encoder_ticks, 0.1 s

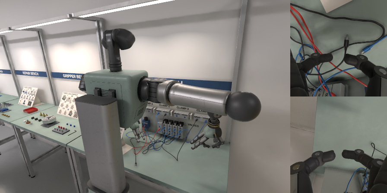R joints 84 112 -99 135 -73 -9 1, 253 -468 221, 8 3 -100, -35 94 0, 11, tips 0 -15 128, 23 103 129, 0 14 130, -23 103 129. L joints 61 44 -98 115 -56 -28 21, 383 114 70, 6 -23 -97, 63 76 -14, 19, tips 0 19 129, 23 -99 133, 0 -18 131, -23 -101 131. Torso joints 923. Base. Camera -587 -534 793, 83 47 -31, 48 -87 -5
3004,3323,920,3587,1216,1944,2059,11,0,-15,128,23,103,129,0,14,130,-23,103,129,2746,2547,929,3352,1406,1732,2288,19,0,19,129,23,-99,133,0,-18,131,-23,-101,131,923,0,0,2048

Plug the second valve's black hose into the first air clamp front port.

3004,3323,919,3587,1216,1944,2059,11,0,-15,129,23,103,129,0,14,130,-23,102,129,2730,2545,923,3331,1433,1725,2261,19,0,19,129,23,-103,128,0,-18,131,-23,-102,129,923,0,0,2048
